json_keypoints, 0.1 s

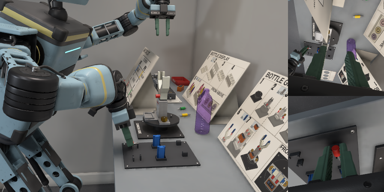R 418 -217 32, 30 7 -95, -22 98 0, 15. L 500 212 364, 7 -37 -93, 98 19 0, 33. Base. Camera 527 -1025 425, -8 96 -28, 100 9 3
{"right": {"points": [381.8, -225.3, 146.4, 422.0, -234.0, 32.3, 414.4, -200.3, 32.3]}, "left": {"points": [492.0, 256.0, 475.4, 526.7, 217.0, 364.1, 474.2, 206.9, 364.1]}, "base": [0.0, 0.0, 0.000]}

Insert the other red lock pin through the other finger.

{"right": {"points": [381.8, -225.4, 142.4, 422.0, -234.0, 28.3, 414.4, -200.3, 28.3]}, "left": {"points": [492.1, 256.0, 475.4, 526.8, 217.0, 364.1, 474.3, 206.9, 364.0]}, "base": [0.1, 0.1, 0.001]}
